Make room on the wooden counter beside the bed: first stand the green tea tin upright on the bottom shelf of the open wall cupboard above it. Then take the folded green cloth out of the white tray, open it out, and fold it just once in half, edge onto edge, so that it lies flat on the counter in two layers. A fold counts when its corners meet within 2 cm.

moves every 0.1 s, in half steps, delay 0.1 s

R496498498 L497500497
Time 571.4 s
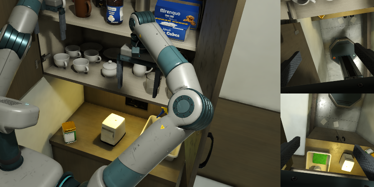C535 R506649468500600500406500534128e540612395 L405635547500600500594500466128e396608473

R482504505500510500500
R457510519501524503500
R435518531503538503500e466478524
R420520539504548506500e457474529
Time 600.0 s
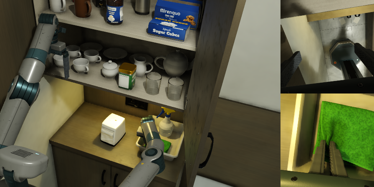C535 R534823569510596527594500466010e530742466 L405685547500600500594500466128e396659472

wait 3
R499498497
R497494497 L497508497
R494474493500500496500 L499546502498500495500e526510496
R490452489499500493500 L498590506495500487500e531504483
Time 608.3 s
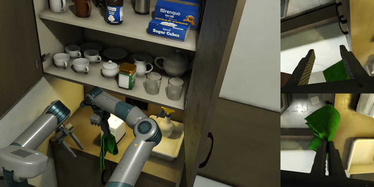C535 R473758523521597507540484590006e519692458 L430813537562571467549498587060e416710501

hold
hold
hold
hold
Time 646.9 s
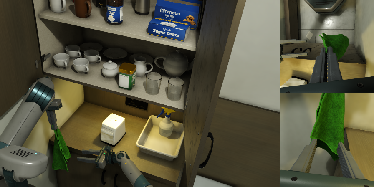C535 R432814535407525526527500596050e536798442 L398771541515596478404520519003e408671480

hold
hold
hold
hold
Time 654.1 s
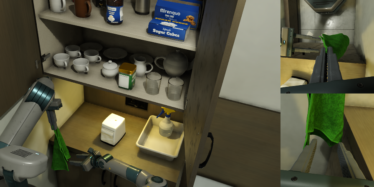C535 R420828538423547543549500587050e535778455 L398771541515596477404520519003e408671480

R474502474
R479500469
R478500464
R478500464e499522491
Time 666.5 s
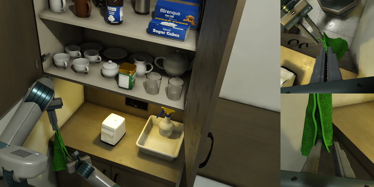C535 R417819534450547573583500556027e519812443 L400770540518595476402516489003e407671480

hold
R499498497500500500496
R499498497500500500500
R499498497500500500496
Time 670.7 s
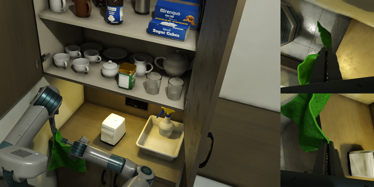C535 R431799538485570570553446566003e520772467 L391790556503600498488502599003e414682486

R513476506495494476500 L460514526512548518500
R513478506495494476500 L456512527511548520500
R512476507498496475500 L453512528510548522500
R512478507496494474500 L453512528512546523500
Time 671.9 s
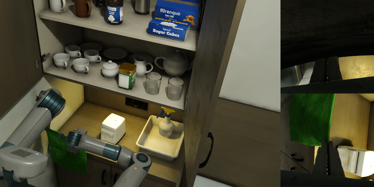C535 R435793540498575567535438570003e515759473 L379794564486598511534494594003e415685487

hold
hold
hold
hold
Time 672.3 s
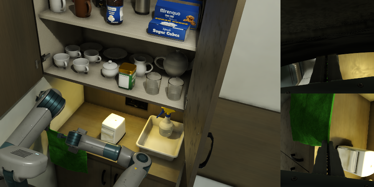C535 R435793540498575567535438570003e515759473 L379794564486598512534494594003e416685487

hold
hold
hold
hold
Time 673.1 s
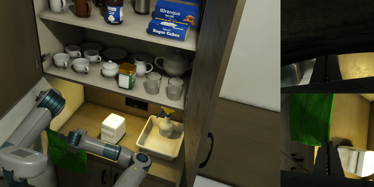C535 R435793540498575567535438570003e515759473 L379794564486598512534494594003e416685487

hold
hold
hold
hold
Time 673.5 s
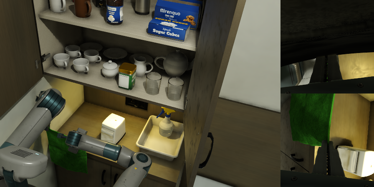C535 R435793540498575567535438570003e515759473 L379794564486598512534494594003e416685487

hold
hold
hold
hold
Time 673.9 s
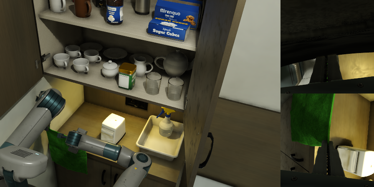C535 R435793540498575567535438570003e515759473 L379794564486598512534494594003e416685487

hold
hold
hold
hold
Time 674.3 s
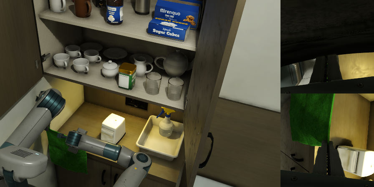C535 R435793540498575567535438570003e515759473 L379794564486598512534494594003e416685487

R508498521503500499500 L508498523508502497500
R517498547503500497500 L517500547515502496500
R525496569504502495500 L525500569520502493500
R529496578504502495500 L528502577525502493500e488516523
R531496581506502496500 L526500581527502492500e483514523
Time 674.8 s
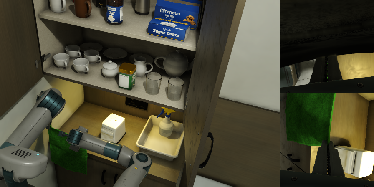C535 R437793547500574567534437570003e515758473 L381794571488598518535487593003e415687489

R533494580507502494500 L527498579527502492500e482512523
R533494580507502494500 L527498579527502492500
R533492580507502494500 L526498576525502493500
R535494580507502494500 L525498578522502494500e502538527
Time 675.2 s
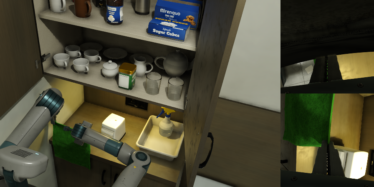C535 R442793560503572569533434568003e514756474 L385795583492595531535474590003e412688492

R533494580 L527494579522502494500e504540526
R533496580504502495500 L529494580522502494500e501542529
R532496577504502495500 L529494578521502496500
R530496576505502493500 L528496575519502495500
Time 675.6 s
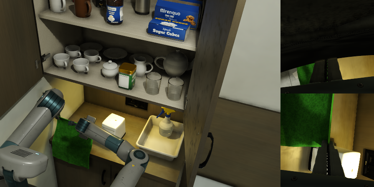C535 R447793573505571570532432566003e511755475 L389794596495591541535463586003e413693495

R530498576505502493500 L528496575519502495500e505556528
R529498578505502493500 L528496575519502495500e504558530
R529500580505502493500 L530496576519502495500e503560529
R529498580 L530496576519502497500e500560530
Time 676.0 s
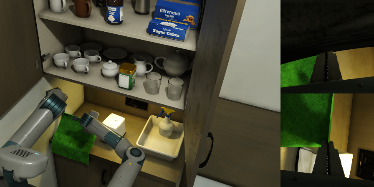C535 R451793585508569572531430564003e506754477 L394794608497587549534455582003e413700499

R528498577504502495500 L528496575519502495500e501564529
R529496578506502496500 L527496575519502495500e497566532
R529496578507502494500 L524496576519502495500e490566533
R531494581507502494500 L526494576519502495500e482564536
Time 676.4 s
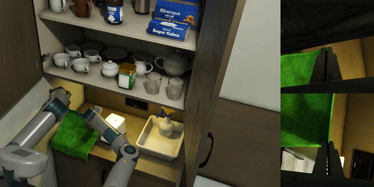C535 R456793597510568573530428563003e498752480 L398794620499582557534447577003e413708503

R529494578505502493500 L525494574519502497500e479562534
R521494557 L518496554514502497500e483550525
R513496532 Le486532518
hold
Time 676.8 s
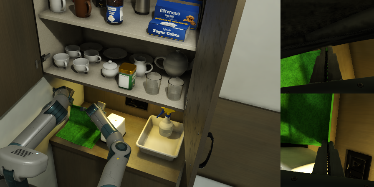C535 R459793609513567574528426562003e488750482 L401794631501577563534440572003e411715506

L503494499
hold
hold
hold
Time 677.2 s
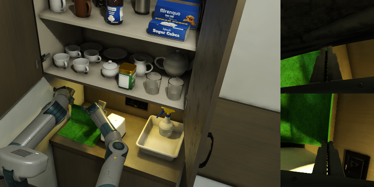C535 R460792610513566574528426561003e487750482 L402793631502576564534439572003e410715507

hold
hold
R496504479 L494504478500498500500
R490510463501502498500 L487512460497498501500e519502491
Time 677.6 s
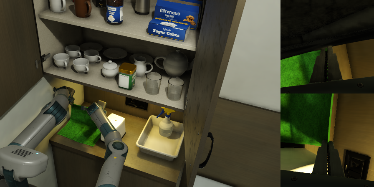C535 R460793610513566574528426561003e488751482 L402794631502577564534439572003e410714507

R483522443499502497500 L479522438494500499500e522490484
R478532430 L475530426491500501500e521484483
R473546416 L471540416490500502500e514476482
R467558410496500498500 L470552409489498504500
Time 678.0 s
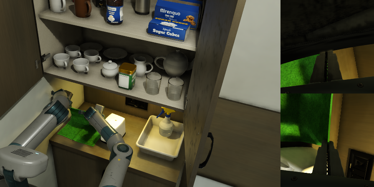C535 R457797601514566574528426561003e495754480 L398798622501579562534442574003e414710503

R466566407496500500500 L468562403488498503500
R465570409494500499500 L468568403488498503500e524502484
R466572413494502499500 L468572408488498503500
R466574418494502499500 L467574414489500504500
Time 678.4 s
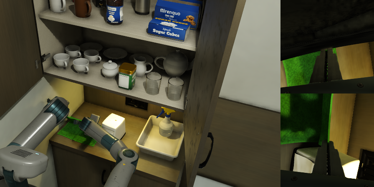C535 R451808587515568572527427563003e501761478 L394808608499582557534447577003e416707500

R472568429494502499500 L472570425490500502500
R476560440493500501500 L476562435492500503500
R482548451 L482550446493498501500
R487540460495500502500 L486540457
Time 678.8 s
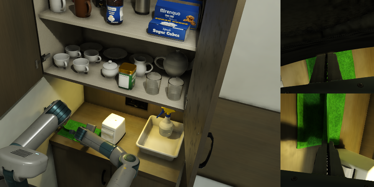C535 R447818578515570570528429565003e503767476 L390819598498585553535450580003e418709500

R492528468496500500500 L490528467496498500500
R494520478496500500500 L493522475496500500500
R497514486 L496514483
R499510491 L497510488
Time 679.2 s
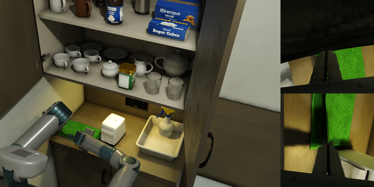C535 R446822574515571569528431566003e503769475 L388823594498586551534452581003e418710500

hold
R500500496
hold
hold
hold
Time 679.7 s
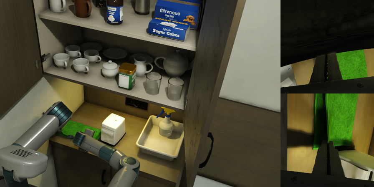C535 R446823573515572568528431566003e503770475 L388823594498586551534453581003e418710500

R499496497500500500515 L499498497500500500520
hold
R500496496 L500496496
R501494494 L499494493497500501503
R496486483 L496486483495500502500
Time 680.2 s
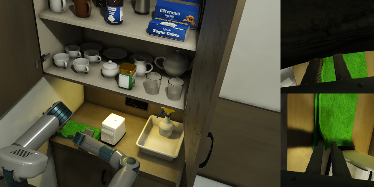C535 R446822573515572568528431567018e503770475 L388823593498586551534453581026e418710500

R494474469500500500512 L494474473490500502510
R486460451499500502500 L491456459484500502500
R484446436497500501505 L488438447480498502503e510464478
R483434427 L484424441475498502500e512460472
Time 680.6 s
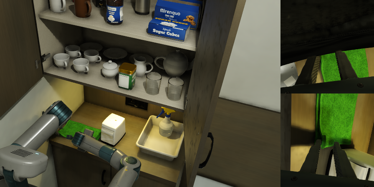C535 R445819569514572568528431567035e506768475 L387820590497589546535457583039e419706497

R485422424496500500505 L485416439475498502503e513460469
R488414421496500500500 L486412442475498502500e513464469
R491412424496500500500 L489412445478498501500e504456471
R494432443 L491434459482498501500e490458483
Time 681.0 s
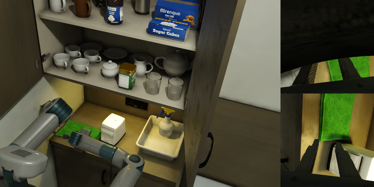C535 R442808558514573567529432568040e509762475 L385807581496594535535469588042e421698492

R496458463 L496460474e476462496
R499482482498500499504 L498482488e467468505
R498478484 L500480489496500500505e480478500
R497460472497500501500 L500464480493500501503e495482491
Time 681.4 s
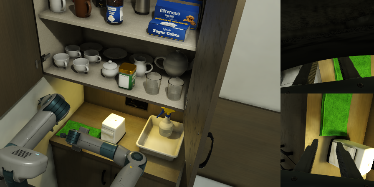C535 R442801552514574566529433569044e510759475 L385801578495596529534474590042e417692491

R496450463 L500454474491500501500e504486486
R497450462 L501452472491500501500e500484489
R499464471 L500466480e495490496
R500480485500500500504 L500482489496500500500
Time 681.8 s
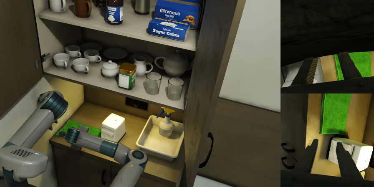C535 R441795547513574566529434569044e511755475 L385795574495597525534478591045e417688488

L500492496
hold
R499498497500500500497
hold
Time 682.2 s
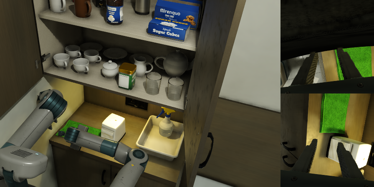C535 R441793546513574566529434569048e512755475 L385794574495597524534479592045e417688488

hold
hold
hold
hold
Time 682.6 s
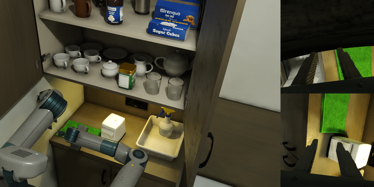C535 R441793546513574566529434569045e511755475 L385793574495597524534479592045e417688488

hold
hold
hold
hold
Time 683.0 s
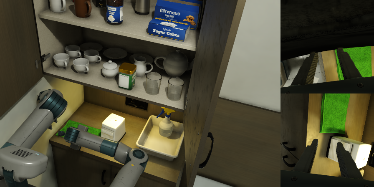C535 R441793546513574566529434569045e511755475 L385794574495597524534479592045e417688488

hold
